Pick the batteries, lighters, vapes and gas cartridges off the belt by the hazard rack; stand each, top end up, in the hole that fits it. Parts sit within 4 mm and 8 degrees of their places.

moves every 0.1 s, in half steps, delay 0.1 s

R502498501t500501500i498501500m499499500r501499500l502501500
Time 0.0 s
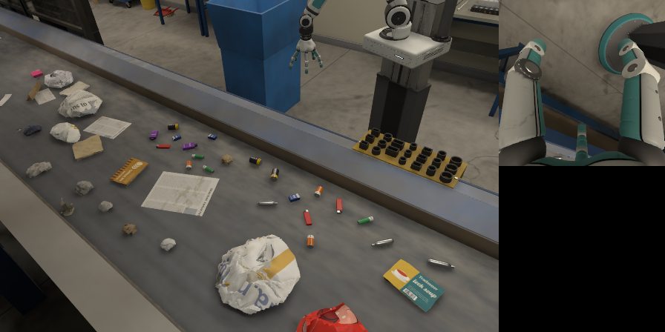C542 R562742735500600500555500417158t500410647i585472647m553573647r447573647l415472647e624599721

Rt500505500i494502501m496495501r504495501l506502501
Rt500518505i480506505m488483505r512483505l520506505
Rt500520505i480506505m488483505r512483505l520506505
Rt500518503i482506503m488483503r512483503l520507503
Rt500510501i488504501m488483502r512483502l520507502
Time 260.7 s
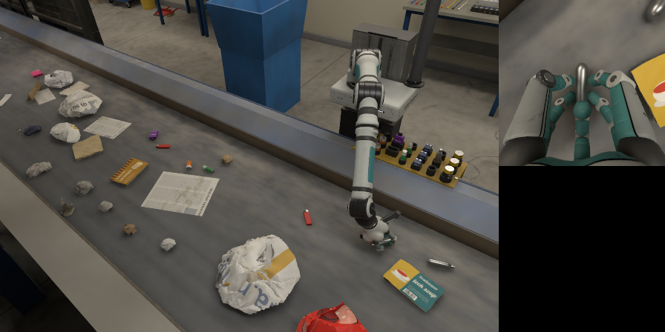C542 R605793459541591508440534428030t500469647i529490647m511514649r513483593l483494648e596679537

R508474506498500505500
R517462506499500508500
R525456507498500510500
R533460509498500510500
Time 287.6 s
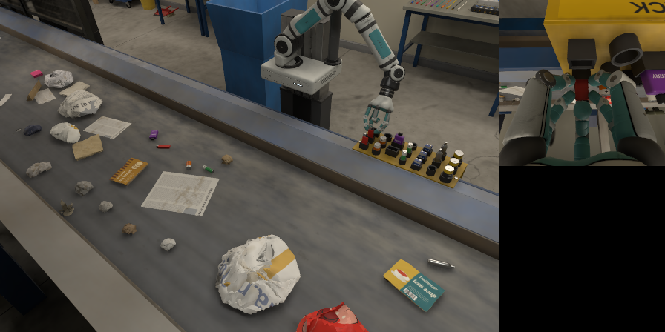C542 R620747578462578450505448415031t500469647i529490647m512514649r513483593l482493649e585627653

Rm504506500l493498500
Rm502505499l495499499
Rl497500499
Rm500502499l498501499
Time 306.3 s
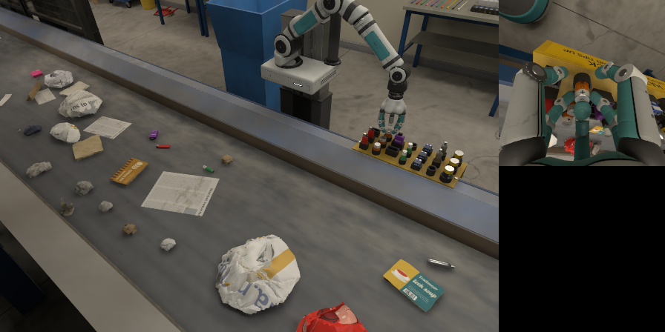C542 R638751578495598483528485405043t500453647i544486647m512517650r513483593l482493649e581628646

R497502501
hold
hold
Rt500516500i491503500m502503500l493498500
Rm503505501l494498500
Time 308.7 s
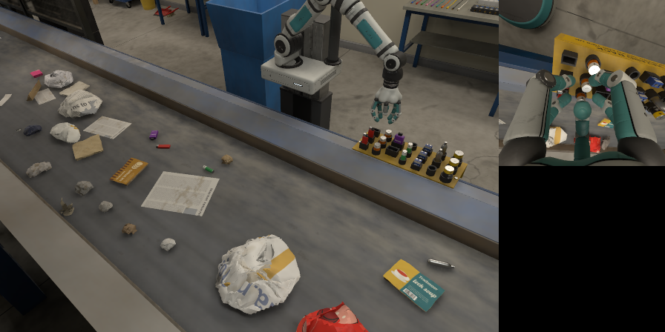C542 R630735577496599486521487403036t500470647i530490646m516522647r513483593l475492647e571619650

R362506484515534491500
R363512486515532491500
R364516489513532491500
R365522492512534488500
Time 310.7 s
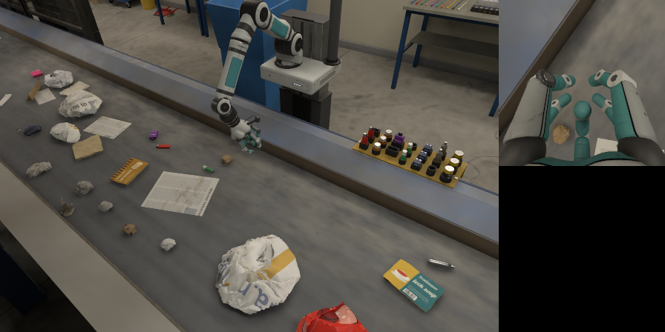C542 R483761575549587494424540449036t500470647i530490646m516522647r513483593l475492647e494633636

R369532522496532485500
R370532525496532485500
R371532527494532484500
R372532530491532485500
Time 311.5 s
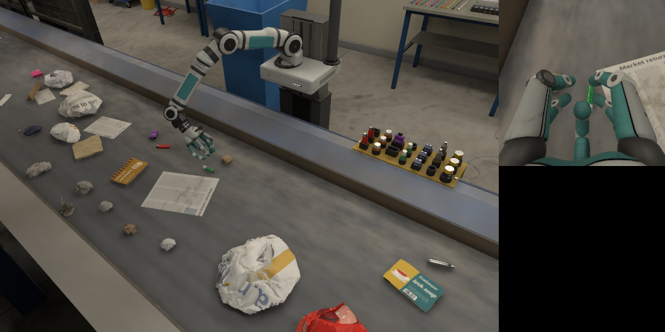C542 R428774584559572462419556482036t500470647i530490646m516522647r513483593l475492647e461666648

R459512512497512497500
R480506506
R495500502499504502500
hold
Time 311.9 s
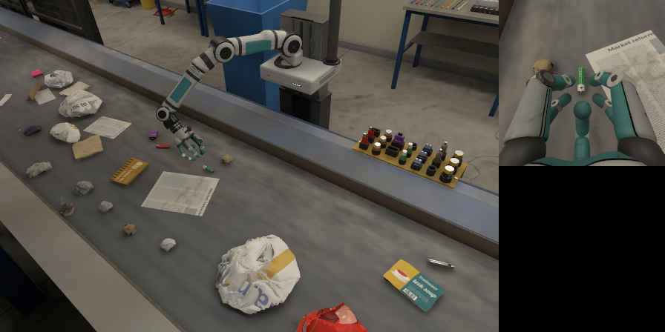C542 R417777587557569455420559488036t500470647i530490646m516522647r513483593l475492647e456675652

hold
hold
hold
R504498500
R506498501
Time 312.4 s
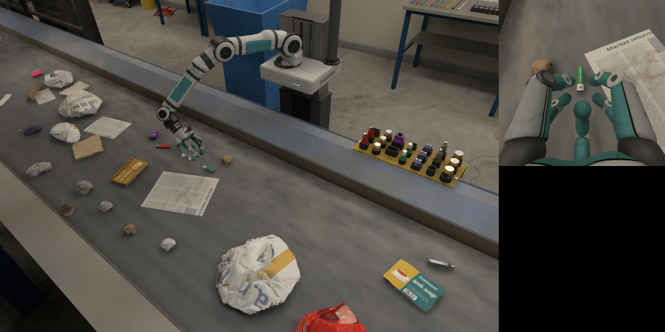C542 R417777587556569455419558489036t500470647i530490646m516522647r513483593l475492647e456674652

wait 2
R502498501
hold
Rm498497500l504502500
hold
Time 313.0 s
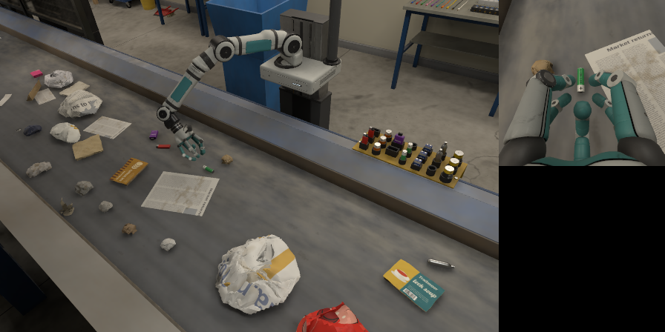C542 R417777587556569455419558489036t500470647i530490646m516522647r513483593l475492647e456674652

Rm498497500
hold
Rl501500500
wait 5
R514514493
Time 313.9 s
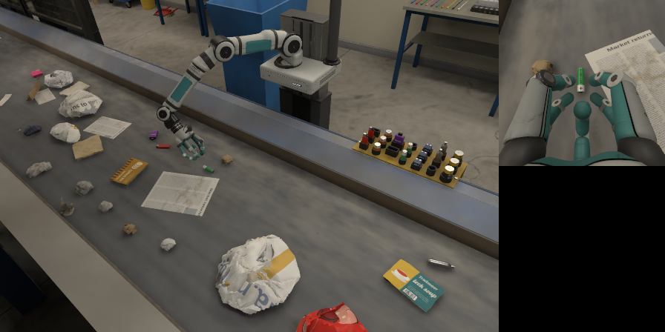C542 R417777587556569455419558489033t500470647i530490646m513518647r513483593l479493647e456674652

R527532484
R531544481500498500500
R524548485
R517546492
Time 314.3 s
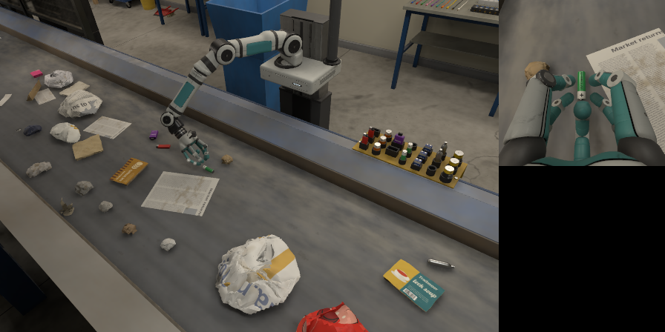C542 R422785583557569455420558488033t500470647i530490646m513518647r513483593l479493647e457677649

R507538499
R501524503
R501514503
hold
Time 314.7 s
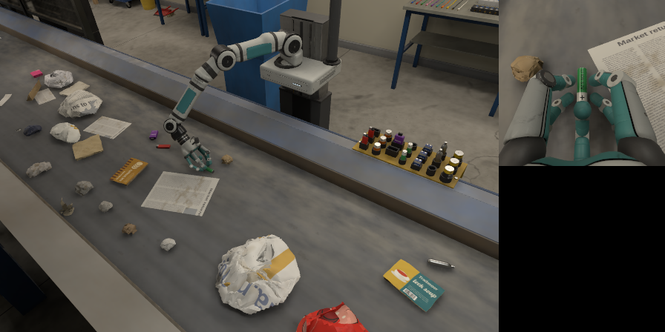C542 R424793583557569455420558488033t500470647i530490646m513518647r513483593l479493647e457683648

R502500501
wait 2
Rm496495500l506502500
hold
Rm496494500l507502500
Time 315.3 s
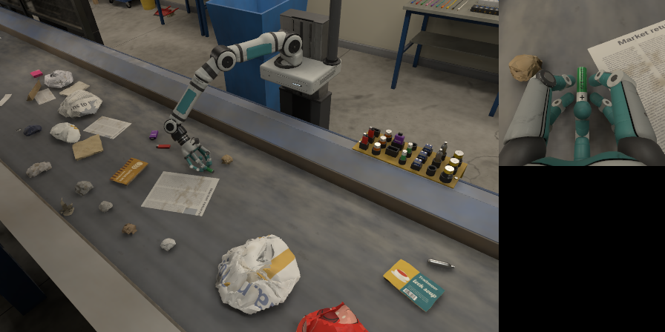C542 R424793583557569455420558488033t500470647i530490646m513517647r513483593l480494647e457684648

Rm495493498l508503498
Rm494492497l509503497
Rm493492496l510503496
Rl510504496
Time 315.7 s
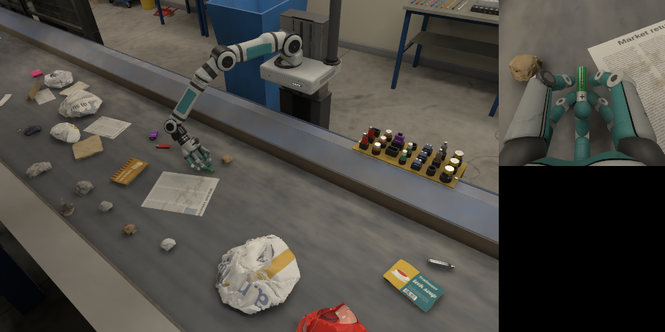C542 R424793583557569455420558488029t500470647i530490646m510512648r513483593l485495648e457684648

hold
hold
R501496503l508505495
R501494503m492493495
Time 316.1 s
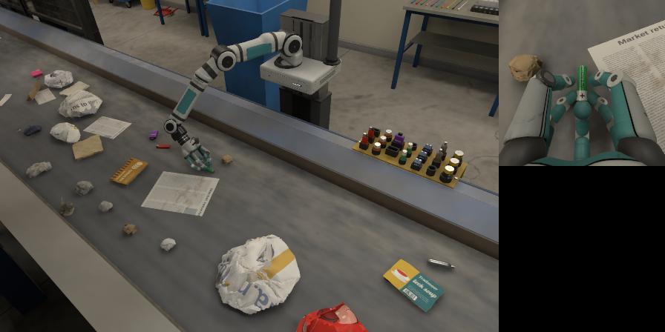C542 R424793583557569455420558488029t500470647i530490646m510512648r513483593l487494648e457684648

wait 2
R502498501
hold
Rm494493497l509505496
Rm490490493l512506493
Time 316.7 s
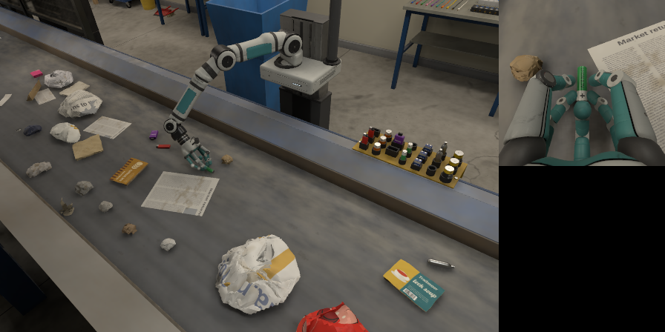C542 R423793583556569455419558488029t500470647i530490646m510512648r513483593l487494648e457684648

hold
hold
hold
Rl511507493
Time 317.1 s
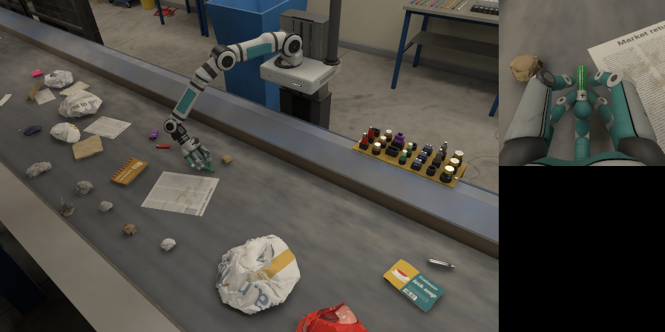C542 R424793583557569455420558488028t500470647i530490646m510511648r513483593l487494648e457684648

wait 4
R502480501
R502460501
R502432501
R501418503
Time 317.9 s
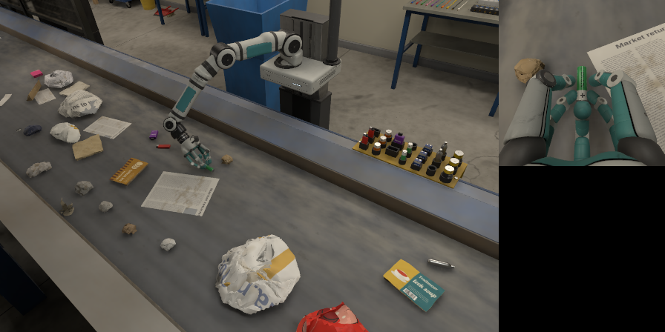C542 R424790583556569455419558489028t500470647i530490646m510511648r513483593l487494648e457680648

R501422503
R502442501
R502468501
hold
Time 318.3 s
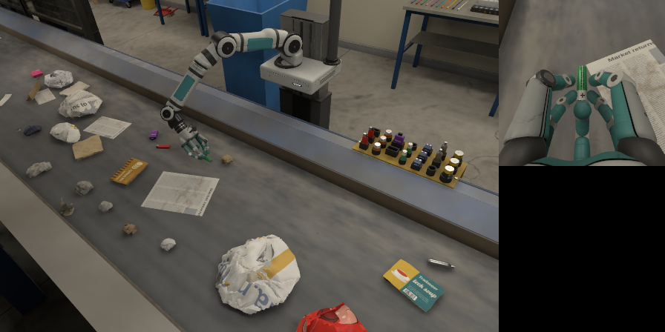C542 R424774583556569455419558489028t500470647i530490646m510511648r513483593l487494648e459667649

hold
hold
R522484495502496501500
R547470488505490504500
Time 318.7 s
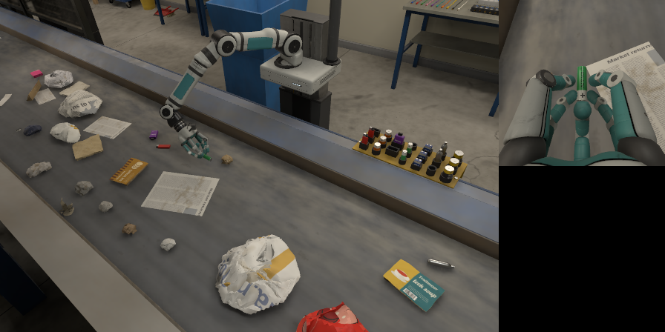C542 R424772583557569455420558488028t500470647i530490646m510511648r513483593l487494648e459667649

R575458479507482510500
R596454473509476515500
R613452468511472518500
R621452470512470521500
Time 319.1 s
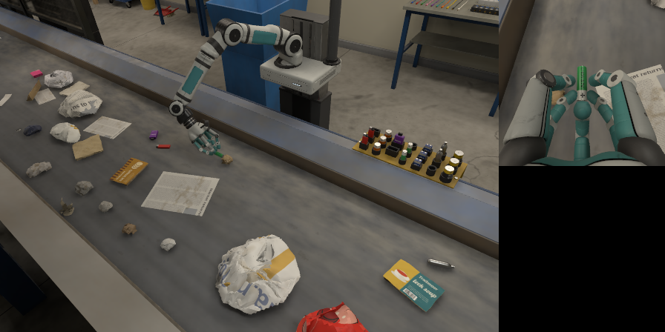C542 R441764578556576468417552480028t500470647i530490646m510511648r513483593l487494648e468653645

R626452469510470522500
R627452472508470521500
R628454475507470523500
R628456475507470523500
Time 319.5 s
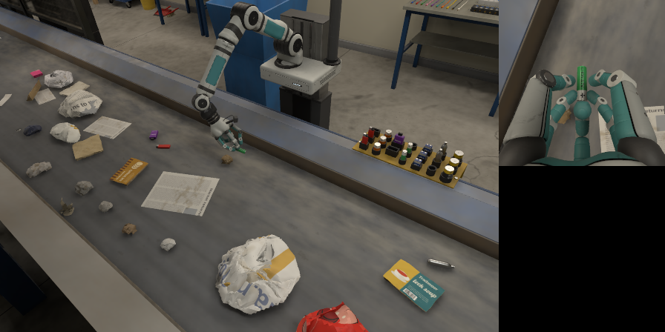C542 R468755571547587485415540464028t500470647i530490646m510511648r513483593l487494648e487635639

R627456476505472522500
R626456478504472524500
R627458481503470523500
R629458482501470522500
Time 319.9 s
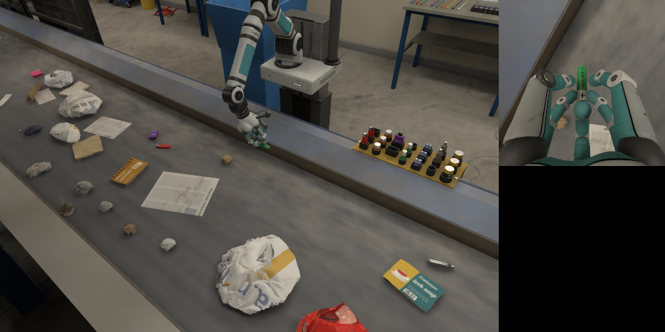C542 R496746566532595497419526447028t500470647i530490646m510511648r513483593l487494648e508623639

R630460484499472522500
R630460484498472523500
R629460486496470523500
R630462489496470523500
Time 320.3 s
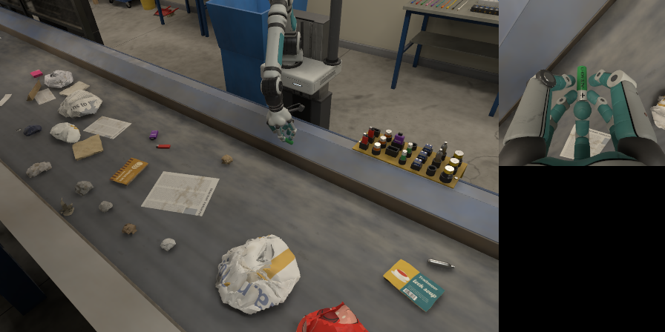C542 R524738562514599502429511430028t500470647i530490646m510511648r513483593l487494648e525616642

R631462492495472522500
R631462492493472521500
R630462493490472522500
R631464496490472522500
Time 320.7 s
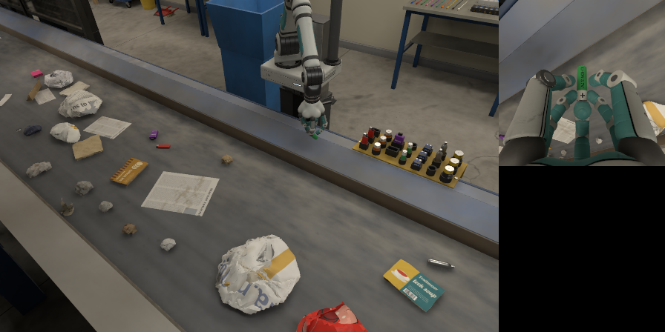C542 R552730559497600499445497416028t500470647i530490646m510511648r513483593l487494648e540613645

R632466499489470519500
R632468499489470519500
R632470500486472520500
R633474503485470519500
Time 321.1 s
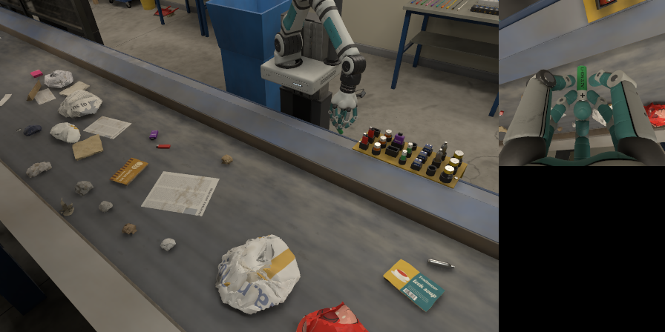C542 R577724558483598490464484408028t500470647i530490646m510511648r513483593l487494648e553614648

R634478506484470517500
R634484506484470517500
R633492508481470518500
R632498509479470517500
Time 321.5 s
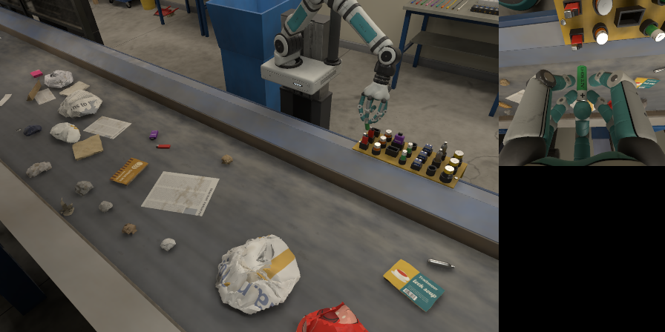C542 R610719558473592471491468406028t500470647i530490646m510511648r513483593l487494648e566618648

R631506511480470515500
R631516511479470512500
R624528512480470511500
R615538513481472509500
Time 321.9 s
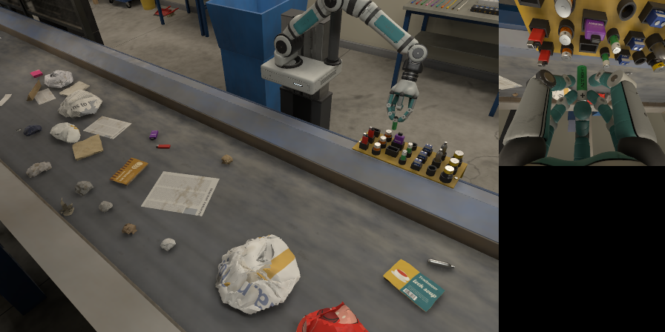C542 R639721559471583452516454412028t500470647i530490646m510511648r513483593l487494648e582627649

R600554512481474507500
R583564511485478504500
R551556508493486501500
R523540504496492500500
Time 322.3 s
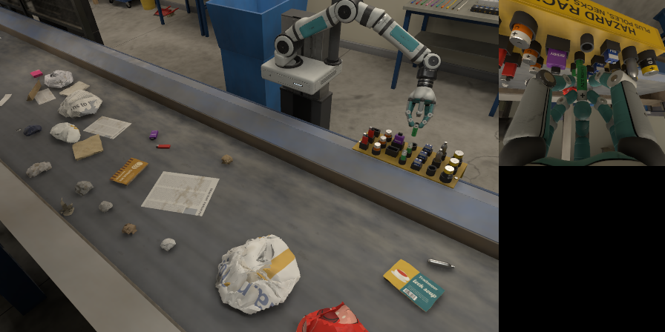C542 R660733561476575438533446422028t500470647i530490646m510511648r513483593l487493648e596639650

R503532499
R496530500
R496518500501500498500
hold
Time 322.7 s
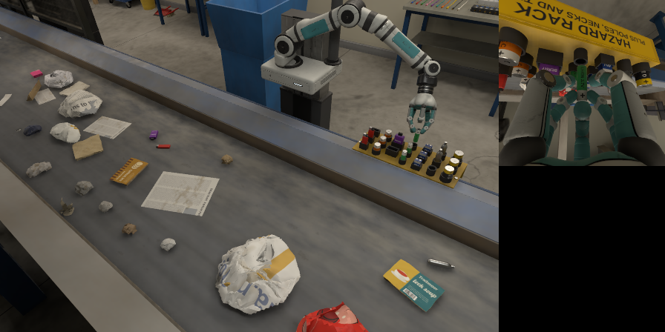C542 R662740561478574437535445424028t500470647i530490646m510511648r513483593l487493648e600644649

hold
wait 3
R494498499
hold
hold
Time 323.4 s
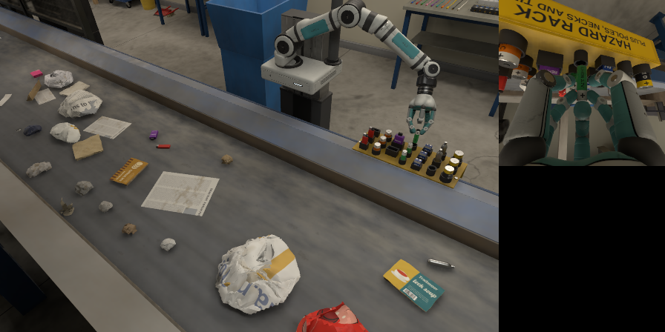C542 R662740561478574437535445424028t500470647i530490646m510511648r513483593l487493648e599644649

hold
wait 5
R495504498497500501500
R493510497497502503500
R495510498497502503500
